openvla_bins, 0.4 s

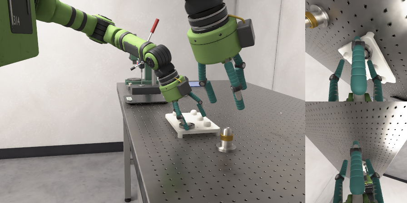R 151 -13 532, 37 80 48, -71 58 -41, 61. L 124 62 898, 47 86 21, -88 46 8, 76. Camera 310, 0 -97 -23

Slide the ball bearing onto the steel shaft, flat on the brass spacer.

128 128 128 128 128 128 151 128 117 125 128 128 128 120
